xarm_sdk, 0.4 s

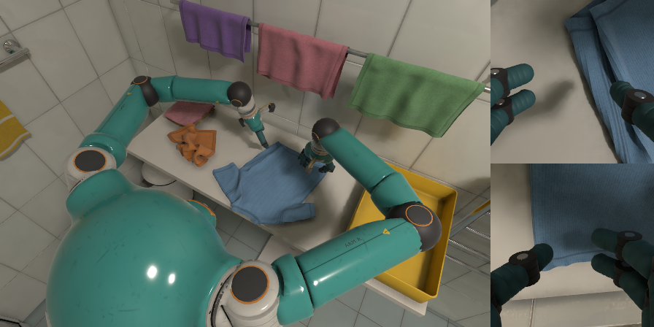R 560 -142 915, 25 8 -97, -7 100 6, 30, tips 0 -24 145, 12 23 146, -12 23 146. L 560 71 930, 31 -17 -94, -62 -79 -6, 60, tips 0 39 145, 12 -38 146, -12 -38 146. Base. Camera -22 -296 1667, 48 37 -79, 59 -81 -2
right.set_servo_cartesian([560.4, -141.7, 914.6, 176.4, 14.6, -176.6])
right.set_gripper_position(202)
right.move_thumb(0.0, -24.1, 145.4)
right.move_index(11.5, 23.0, 146.3)
right.move_middle(-11.5, 23.1, 146.3)
left.set_servo_cartesian([560.1, 70.9, 930.0, -176.2, -20.0, -39.4])
left.set_gripper_position(407)
left.move_thumb(0.0, 39.4, 145.3)
left.move_index(11.5, -38.1, 146.0)
left.move_middle(-11.5, -38.1, 146.1)
base.move(0.0, 0.0, 0.0)

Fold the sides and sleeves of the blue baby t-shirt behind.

right.set_servo_cartesian([561.6, -139.3, 912.0, 175.0, 14.3, -176.4])
right.set_gripper_position(203)
right.move_thumb(0.0, -24.1, 145.0)
right.move_index(11.5, 23.2, 146.2)
right.move_middle(-11.5, 23.7, 146.4)
left.set_servo_cartesian([557.4, 71.4, 922.3, -176.2, -17.9, -54.8])
left.set_gripper_position(444)
left.move_thumb(0.0, 42.4, 145.3)
left.move_index(11.5, -40.1, 146.0)
left.move_middle(-11.5, -41.4, 146.1)
